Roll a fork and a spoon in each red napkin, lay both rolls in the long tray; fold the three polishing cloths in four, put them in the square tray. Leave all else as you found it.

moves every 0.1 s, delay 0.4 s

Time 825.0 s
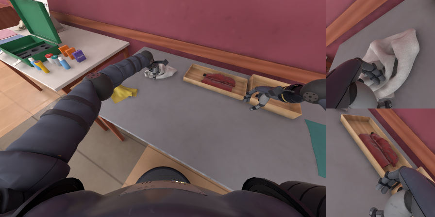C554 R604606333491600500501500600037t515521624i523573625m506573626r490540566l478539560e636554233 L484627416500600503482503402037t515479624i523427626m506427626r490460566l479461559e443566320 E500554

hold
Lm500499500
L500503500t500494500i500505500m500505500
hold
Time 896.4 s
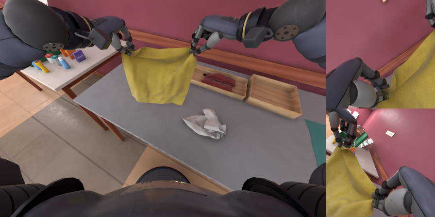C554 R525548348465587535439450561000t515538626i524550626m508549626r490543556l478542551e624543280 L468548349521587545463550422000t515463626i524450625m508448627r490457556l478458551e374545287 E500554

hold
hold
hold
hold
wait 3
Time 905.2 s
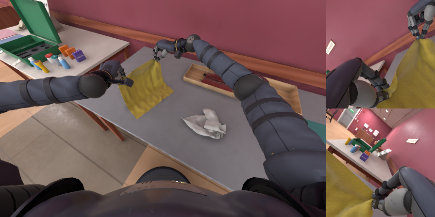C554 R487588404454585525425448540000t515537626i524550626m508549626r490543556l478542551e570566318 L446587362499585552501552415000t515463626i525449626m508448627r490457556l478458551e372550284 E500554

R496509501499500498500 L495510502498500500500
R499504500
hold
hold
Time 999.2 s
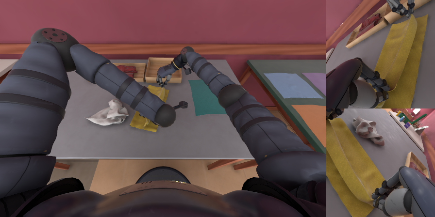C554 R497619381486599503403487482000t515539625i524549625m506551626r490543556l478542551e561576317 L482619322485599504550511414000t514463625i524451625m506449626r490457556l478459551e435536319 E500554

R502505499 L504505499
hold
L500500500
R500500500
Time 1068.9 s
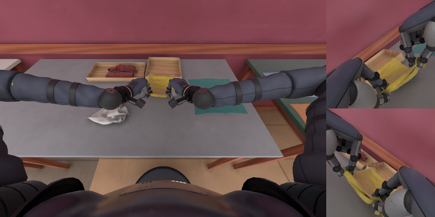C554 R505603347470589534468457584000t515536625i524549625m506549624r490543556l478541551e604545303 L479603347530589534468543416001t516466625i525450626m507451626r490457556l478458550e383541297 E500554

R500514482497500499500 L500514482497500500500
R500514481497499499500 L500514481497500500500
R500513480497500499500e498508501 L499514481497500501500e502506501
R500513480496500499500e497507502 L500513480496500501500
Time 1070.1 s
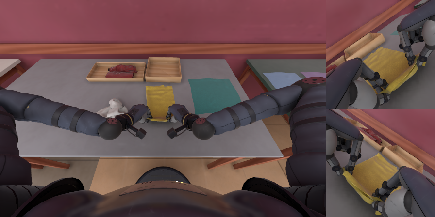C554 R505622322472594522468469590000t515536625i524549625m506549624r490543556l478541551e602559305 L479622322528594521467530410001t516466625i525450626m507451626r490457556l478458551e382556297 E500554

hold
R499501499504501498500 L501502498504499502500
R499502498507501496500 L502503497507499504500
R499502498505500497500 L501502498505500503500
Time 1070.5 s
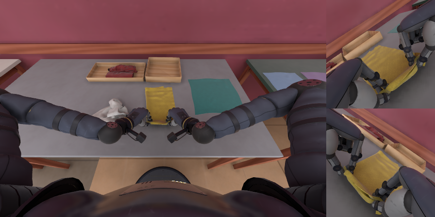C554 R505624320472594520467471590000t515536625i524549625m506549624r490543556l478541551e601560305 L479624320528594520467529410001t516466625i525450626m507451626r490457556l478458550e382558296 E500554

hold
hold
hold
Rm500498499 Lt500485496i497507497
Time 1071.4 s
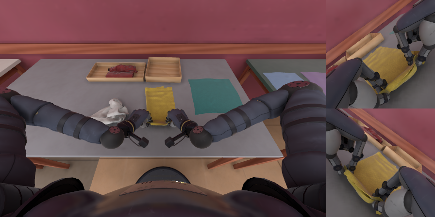C554 R505624319476593527467466588000t515536625i524549625m506549624r490543556l478541551e599563306 L479625319524593527466534412001t516467625i525450626m507451626r490457556l478458551e384561298 E500554

Ri499505499 Lr500500502l500500502
Rr500500501 Ll500500501
hold
Lr500501501
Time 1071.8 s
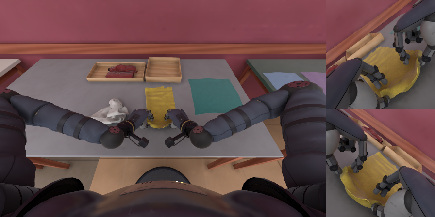C554 R505624319476593527467466588024t515527624i524565626m506567625r490540563l479539558e599563306 L479625319524593527466534412026t515474624i525434626m506433626r490459563l479461557e384561298 E500554

Lt500499500r500501501
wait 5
R500496500 L500496501
R501492500499500500500 L499492501499500500500
R502488501498500500500 L499490501498500500500
R501486501498500500500e502486500 L500493501
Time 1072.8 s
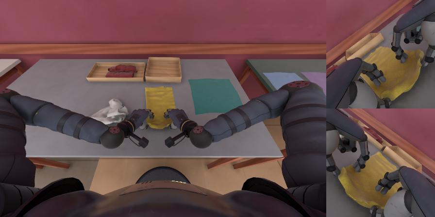C554 R505624319476593527467466588031t515524624i523570625m506570625r490540566l479540559e599563306 L479624319524593527466534412031t515476624i524430625m507430626r490460566l479461559e384561298 E500554

R501491500 L500497501
hold
R500500500
hold
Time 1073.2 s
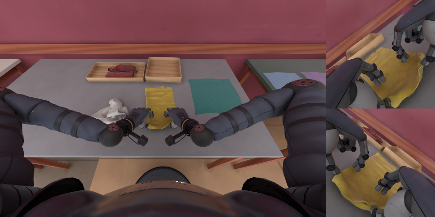C554 R505621319476594525467468589031t515524624i523570625m506570625r490540566l479540559e600561306 L479622319524594525466532412031t515476624i524430625m507430626r490460566l479461559e383558298 E500554

Rt500499500i500501500m500501500
R502497504499498499500t500497500i500503500m500503500 L500499500499499500500
R504493511497495497500 L501498501498498501500
R507490518494492495500 L502497502498498502500
R510487523493490493500e511458490 L503496502498497502500
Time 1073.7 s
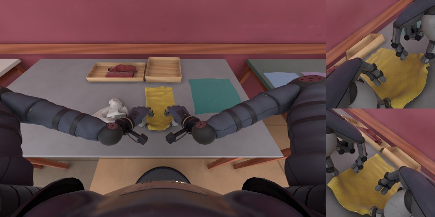C554 R505619319476594524467468589031t515524624i523570625m506570625r490540566l479540559e600558306 L479621320524594525466532412031t515476624i524430625m507430626r490460566l479461559e383557297 E500554

R511484526492489492500 L503495502497496502500
R510484526492488492500 L502496502496496503500
R506489526495487494500 L502496502496497503500
R501495525498486497500 L503495503497497502500e511490509
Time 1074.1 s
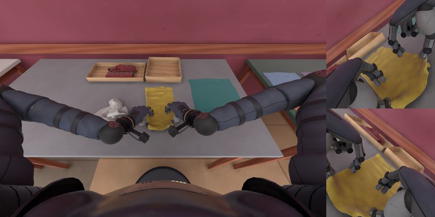C554 R507617324479596518459474588037t515521624i523572625m506573625r490540566l479540559e604550304 L479620320522595523468530410031t515476624i524430625m507430626r490460566l479461559e385556299 E500554

R498500524499484498500e489485503 L503495503497496503500
R497503524500484498500e486488506 L503496502496496503500
R497503521500486499500e481486508 L502496502497497502500
R497503517500488499500e481485507 L502497501498498502500
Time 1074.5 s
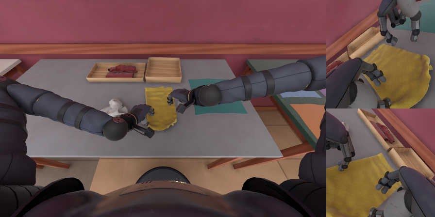C554 R512611335488599505441489580037t515521624i523573625m506573625r490540566l479540559e604532300 L480619321518597519472524407031t515476624i524430625m507430626r490460566l479461559e389554303 E500554

R497502515501490499500e482487506 L501497501498498502500
R497502517502490499500e489500507 L502497502498497501500
R497502519501489499500e504523507 L502497502497497502500
R497503520500487499500e511542508 L503497502497497502500
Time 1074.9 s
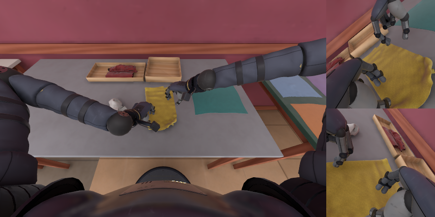C554 R510612345490599501424491565037t515521624i523573625m506573625r490540566l479540559e597525302 L481617322513598515476518405031t515476624i524430625m507430626r490460566l479461559e393550306 E500554

R498504521500485499500e506545509 L504496502497497502500
R498503523501484499500 L503495502497497503500
R496503523501484498500 L503496502497496503500
R495504523501484498500 L504496502497496502500
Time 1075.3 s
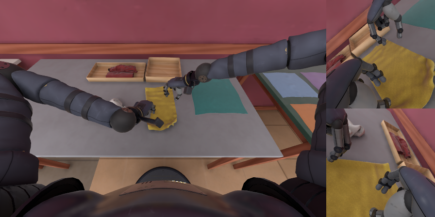C554 R509613353491600501415492552037t515521624i523573625m506573625r490540566l479540559e594527306 L482616322510599512480514403031t515476624i524430625m507430626r490460566l479461559e396548308 E500554

R496504524501484499500 L506496501497496502500
R497504525501484499500 L508497501498495502500
R496503524501484498500 L509497501498495501500
R495503524501484498500 L509497500498495501500
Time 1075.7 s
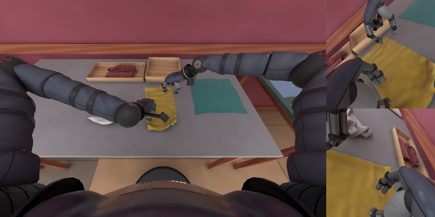C554 R508614363493600499405494530037t515521624i523573625m506573625r490540566l479540559e593544310 L483614323505600508485509402031t515476624i524430625m507430626r490460566l479461559e400545310 E500554

R495503524502484499500 L509497500498495501500
R496504523501485499500 L509498500498495502500
R498503519501488498500 L508498500499496502500
R498502513501492499500 L505499500
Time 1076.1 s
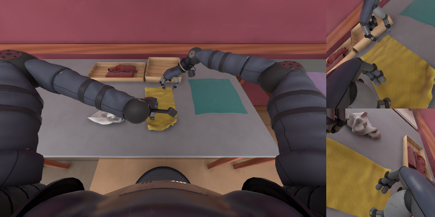C554 R506616374496600499400496506037t515521624i523573625m506573625r490540566l479540559e581554316 L486612324503600504492505400031t515476624i524430625m507430626r490460566l479461559e406544313 E500554

R499501506501496499500 L502499499500499500500
R500500501
hold
L501500500
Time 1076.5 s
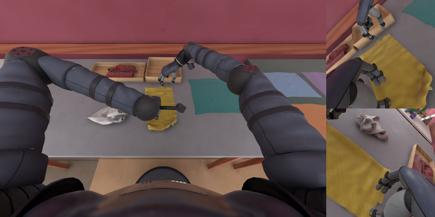C554 R504617383497600499402497483037t515521624i523573625m506573625r490540566l479540559e559559320 L490611323500600502499502400031t515476624i524430625m507430626r490460566l479461559e414544316 E500554

hold
hold
R506497495500501500500 L498498508500504500500t500504500i500496500m500496500
R512495489 L496497517500508500500
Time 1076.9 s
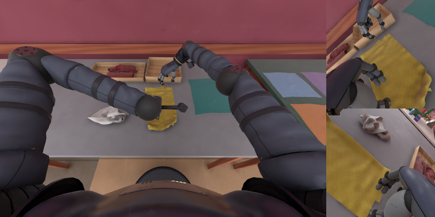C554 R504618385498600500402498479037t515521624i523573625m506573625r490540566l479540559e553560320 L491611323500600502500502400031t515476624i524430625m507430626r490460566l479461559e414544317 E500554

R518493484500502501500e549488494 L495496524501512500500t500504500e477493490
R520492479499503502500 L493495529501515499500e474492487
R522491477499504502500 L492494531501515499500
R521491478500503501500 L493494531501515500500
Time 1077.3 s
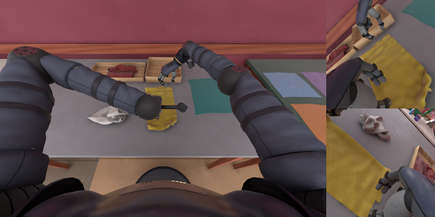C554 R505617384498600499402498480037t515521624i523573625m506573625r490540566l479540559e557559320 L491611325500600502497502400033t515477624i524429626m507429626r490460566l479461559e413544316 E500554

R522490478500503501500 L497497531500515500500
R521491478499503501500 L502501530500513499500
R518493477499503501500 L509505529500510500500e506501504
R513496474499503501500 L513507528500508500500e514501508
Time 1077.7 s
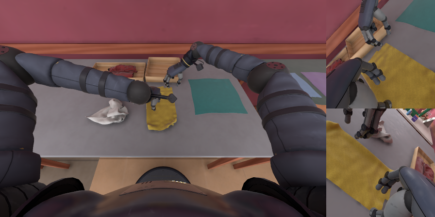C554 R514614375496600499401496484037t515521624i523573625m506573625r490540566l479540559e579555317 L488609337501600503477503403039t515480624i524426626m507426626r490460566l479461559e403541311 E500554

R503502473499503500500 L515508527500508500500
R492507473500503499500e513495491 L515509527500507500500
R486509473500503499500e508494494 L515509527500507500500e511503506
R486509473500503499500e505495496 L514509527500508500500
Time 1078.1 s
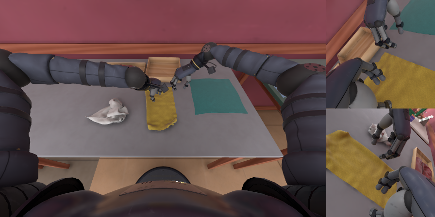C554 R523610365495600500401495489037t515521624i523573625m506573625r490540566l479540559e595552310 L489609351501600502458502409040t515481624i524426626m507426626r490460566l479461559e401541310 E500554

R486509473500503499500 L515509527500507500500
R486508473500503499500 L516507527500507500500
R486509473 L515507527500508500500
R486509474499502499500 L514508526500507500500e523510507
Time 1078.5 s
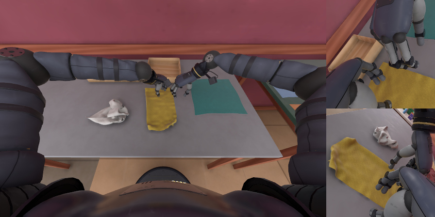C554 R520613353496600500400496494037t515521624i523573625m506573625r490540566l479540559e602550305 L496613363501600501447502415040t515481624i524426626m507426626r490460566l479461559e409543314 E500554

R489507480499502499500 L511507520500505500500e519508505
R493505487500502500500 L507504513500504500500e513507503
R497503493 L503502506e505505501
Le501500500
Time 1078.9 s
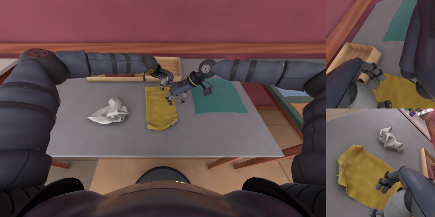C554 R514615341498600500400498498037t515521624i523573625m506573625r490540566l479540559e603546304 L502615375500600500437500422040t515481624i524426626m507426626r490460566l479461559e419546318 E500554

hold
hold
hold
hold
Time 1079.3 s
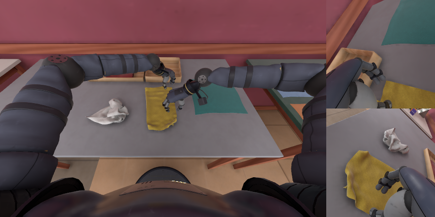C554 R511619335498600500400498501037t515521624i523573625m506573625r490540566l479540559e603546304 L506619381500600499433500426040t515481624i524426626m507426626r490460566l479461559e425551320 E500554

R500503500 L501503500
R500506500 L501506501
R500508500 L501508501
R501510500 L500509501
R501511500 L500511501
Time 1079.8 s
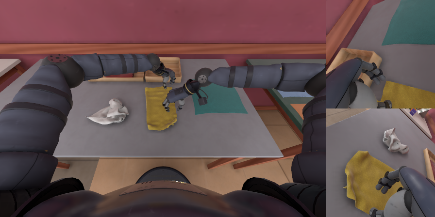C554 R511619335498600500400498501037t515521624i523573625m506573625r490540566l479540559e603546304 L506619381500600500433500426040t515481624i524426626m507426626r490460566l479461559e425550320 E500554

R501510500 L500511501
R501510500 L501511501
R501510500 L501510501
R500508500 L501508500
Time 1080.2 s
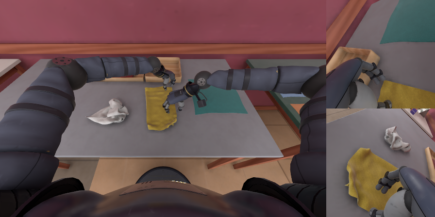C554 R511623335498600499400498501037t515521624i523573625m506573625r490540566l479540559e603548304 L506623382500600500433500426040t515481624i524426626m507426626r490460566l479461559e426552320 E500554

R500505500 L501505500
L500502500
hold
hold
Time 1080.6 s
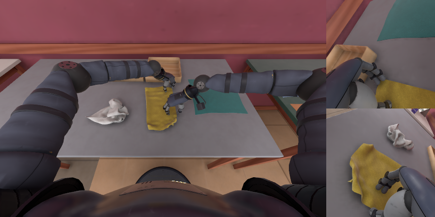C554 R512627335498600499400498500037t515521624i523573625m506573625r490540566l479540559e602550305 L507627382500600500433500426040t515481624i524426626m507426626r490460566l479461559e427556320 E500554

R500501500t500504500i500496500m500496500 L499502499t501495500i500505500m500504500
Rt500505500 Lm500505500
Ri500495500m500495500 L498502498t500495500i500505500m500505500
R500501500t500504500i500495500m500496500 L498502498t500496500i500506500m500505500
R499501500t500503500i500495500m500496500 L498502498t500496500m500505500
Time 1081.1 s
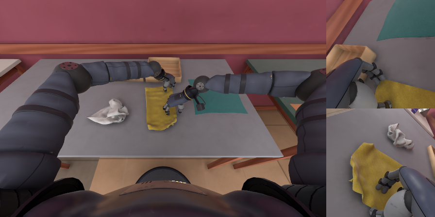C554 R512628335498600500400498501037t515521624i523572625m506573625r490540566l479540559e602551305 L507628383500600500433500426040t515481624i524426626m507426625r490460566l479461559e428556320 E500554

Rt500503500i500495500m500496500 L498502499t500496500i500506500m500505500
Rt500503500i500495500m500496500 L498502499t501496500i500506500m500505500
Rt500504500i500495500m500496500 L498502499t501496500i500506500m500505500
Ri500495500m500496500 L498502499t500495500i500506500m500505500
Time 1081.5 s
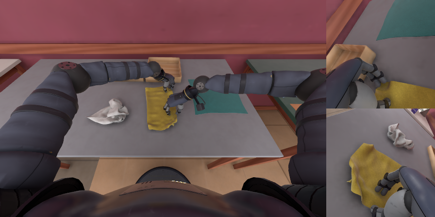C554 R511628335498600500400498501025t515527624i523566625m506567625r490540566l479540559e602551305 L506628382500600500433500426027t514476624i524433626m507433625r490460566l479461559e427556320 E500554

Rt499504500i500495500m500496500 Lt500495500i500506500m500505500
Rt499504500i500495500m500496500 Lt500495500i500506500m500505500
Rt500504500i500494500m500496500 Lt500494500i500507500m500506500
Rt500504500i500494500m500496500 Lt500494500i500507499m500506500
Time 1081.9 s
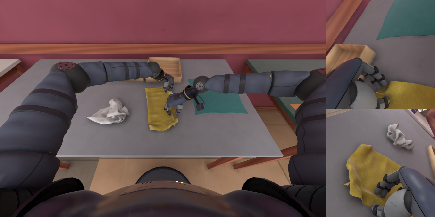C554 R511628335498600500400498501016t516530624i523560626m506562625r490540566l479540559e602551305 L506628381500600500433500426017t515472624i524441626m507440625r490460566l479461559e426556320 E500554

Rt500504500i500494499m500496500 Lt500493499i500506498m500506499
Rt500504500i500494499m500495500 Lt500492499m500506499
Rt500505500i500495499m500495500 Lt499492499
Rt500506500m500495500 Lt500493498i499501500m499501499
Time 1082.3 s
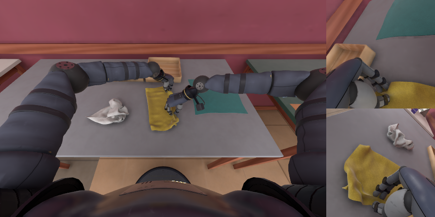C554 R511628335498600500400498501006t515535624i523554626m506557625r490540566l479540559e602551305 L506628381500600500433500426006t515469625i524448626m507446626r490460566l479461559e426556320 E500554

Rt500507500m500495500 Lt500488496i498504499m499503498r500499498l500500498
R500502500t500502499m500494500 Lt500486495i498505498m499505497r500500497l501500497
R499500500t501509497i498495498m500497498 L498500501t500487496r500500497
R498497499t501515495i498493497m500495496r500501498l500500498 L497497501r500500497l501499497
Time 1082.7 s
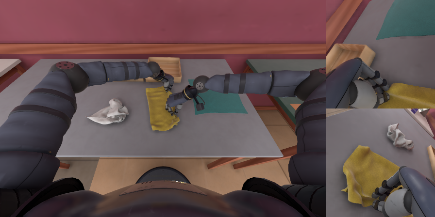C554 R511628335498600500400498501000t515537625i524550626m506552626r490540566l479540559e602551305 L506628381500600500433500426000t516465625i524452625m507452625r490460566l479461559e426556320 E500554

R497492499t502517495i498493497m500495496r500500497 L495492501r500500497
R495487499r500500497l501500497e498490501 L494487499i498506498r500500497l500500498
R493485498r500500497e495488503 L494485498r500500497l500500498e493487500
R493486498r500500497l501501498 L494485499l500500498e493488499
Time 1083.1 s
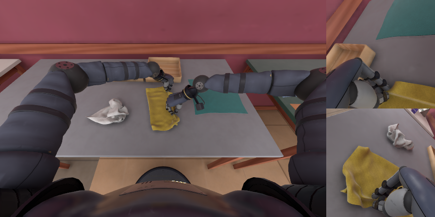C554 R511627335498600500400498501000t514537626i524549625m506551626r490540566l479540559e602551305 L505627381500600500433500426000t516464625i524451625m506452625r490460563l479461557e426556320 E500554

R494486499r500500497l500500498 L494486499r500499498l500499498e493491498
R494487499r500500497l500500498 L494487499r500499498l500499498
R495488499l500500498 L495487500
R497491499r500501498l500501498 L496492499r499499499l500499499
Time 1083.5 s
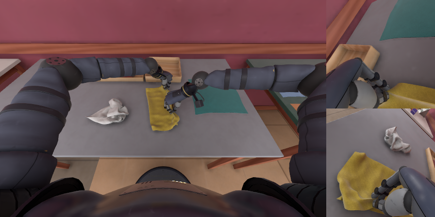C554 R508622335498600500400498501000t515538625i525549625m507552626r490540562l479540556e601548306 L503622381501600500433500426000t516464625i524452625m506452624r490460559l479460554e423553319 E500554

R498495499r500501498l500501498 L498496499
Lr499498499
Rr500501499l500501499
hold
